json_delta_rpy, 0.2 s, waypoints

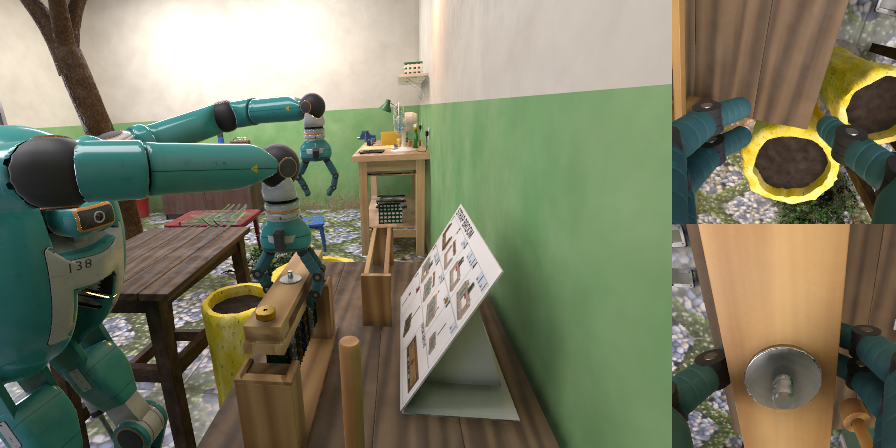R 597 -47 188, 1 1 -100, 100 6 1, 53, tips 0 -36 145, 12 34 146, -12 34 146. L 534 426 284, 0 0 -100, -98 -22 0, 46, tips 0 32 145, 12 -31 146, -12 -31 146. Base. Camera 824 -663 504, -21 94 -28, 98 20 -6

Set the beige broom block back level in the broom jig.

{"right": {"position": {"x": -0.1, "y": 1.4, "z": -14.0}, "rotation": {"roll": 0.1, "pitch": 0.0, "yaw": 0.0}, "grip": 0.30, "thumb": {"thumb_x": 0.0, "thumb_y": 37.5, "thumb_z": -13.8}, "index": {"index_x": 0.0, "index_y": -28.9, "index_z": -8.2}, "middle": {"middle_x": 0.0, "middle_y": -29.9, "middle_z": -9.0}}, "left": {"position": {"x": -0.7, "y": 0.0, "z": -0.8}, "rotation": {"roll": 0.0, "pitch": 0.1, "yaw": 0.0}, "thumb": {"thumb_x": 0.0, "thumb_y": 0.1, "thumb_z": 0.0}, "index": {"index_x": 0.0, "index_y": -0.7, "index_z": 0.0}, "middle": {"middle_x": 0.0, "middle_y": -0.1, "middle_z": -0.1}}}
